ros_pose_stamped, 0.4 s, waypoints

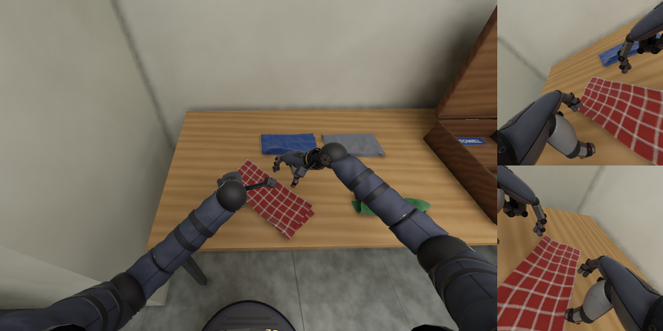R 574 -132 86, -3 12 -99, 80 60 5, 73, tips 15 3 125, 23 91 126, 7 91 125, -10 40 66, -22 39 59. L 502 31 86, 10 -11 -99, -97 -25 -7, 72, tips 15 -4 124, 24 -90 125, 6 -90 126, -10 -40 66, -21 -39 59. Base. Head 0 50. Camera 127 0 680, 64 0 -77, 0 -100 0
right_pose: {position: {x: 0.5744, y: -0.1324, z: 0.0858}, orientation: {x: -0.444, y: -0.893, z: -0.049, w: 0.041}}
right_gripper: {position: 0.0727}
right_thumb: {thumb_x: 0.0151, thumb_y: 0.0029, thumb_z: 0.1246}
right_index: {index_x: 0.0233, index_y: 0.0906, index_z: 0.1258}
right_middle: {middle_x: 0.0065, middle_y: 0.0905, middle_z: 0.1255}
right_ring: {ring_x: -0.0096, ring_y: 0.0403, ring_z: 0.0658}
right_little: {little_x: -0.0216, little_y: 0.0393, little_z: 0.0593}
left_pose: {position: {x: 0.5018, y: 0.0313, z: 0.0865}, orientation: {x: 0.788, y: -0.611, z: 0.070, w: 0.013}}
left_gripper: {position: 0.0718}
left_thumb: {thumb_x: 0.0147, thumb_y: -0.0036, thumb_z: 0.1244}
left_index: {index_x: 0.0242, index_y: -0.0904, index_z: 0.1252}
left_middle: {middle_x: 0.0064, middle_y: -0.0903, middle_z: 0.1256}
left_ring: {ring_x: -0.0101, ring_y: -0.0400, ring_z: 0.0662}
left_little: {little_x: -0.0211, little_y: -0.0389, little_z: 0.0593}
base: {forward: 0.0000, left: 0.0000, turn_left: 0.000}
head: {pan: 0.000, tilt: 0.872}

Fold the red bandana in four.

right_pose: {position: {x: 0.5994, y: -0.1097, z: 0.0600}, orientation: {x: -0.236, y: -0.968, z: -0.035, w: 0.082}}
right_gripper: {position: 0.0726}
right_thumb: {thumb_x: 0.0152, thumb_y: 0.0030, thumb_z: 0.1246}
right_index: {index_x: 0.0233, index_y: 0.0908, index_z: 0.1258}
right_middle: {middle_x: 0.0065, middle_y: 0.0907, middle_z: 0.1255}
right_ring: {ring_x: -0.0096, ring_y: 0.0397, ring_z: 0.0656}
right_little: {little_x: -0.0214, little_y: 0.0393, little_z: 0.0594}
left_pose: {position: {x: 0.5041, y: -0.0186, z: 0.0604}, orientation: {x: 0.877, y: -0.472, z: 0.086, w: 0.027}}
left_gripper: {position: 0.0717}
left_thumb: {thumb_x: 0.0148, thumb_y: -0.0037, thumb_z: 0.1244}
left_index: {index_x: 0.0241, index_y: -0.0906, index_z: 0.1252}
left_middle: {middle_x: 0.0064, middle_y: -0.0905, middle_z: 0.1256}
left_ring: {ring_x: -0.0099, ring_y: -0.0406, ring_z: 0.0661}
left_little: {little_x: -0.0208, little_y: -0.0388, little_z: 0.0594}
base: {forward: -0.0001, left: 0.0000, turn_left: 0.000}
head: {pan: 0.000, tilt: 0.875}
